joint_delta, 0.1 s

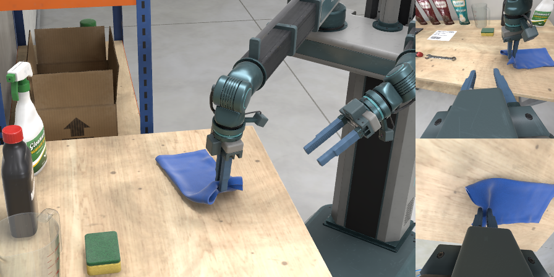R joints -12 182 202 -6 -96 43, 802 -42 946, -7 -13 -99, -51 -85 15, 9. L joints 9 56 62 46 -50 -58, 736 148 1056, 73 -44 -53, -52 -85 0, 42. Torso joints 693. Camera 1898 641 1786, -73 -48 -49, -56 83 2

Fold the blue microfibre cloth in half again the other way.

R500500500500501500496 L499500500499500501500 T510
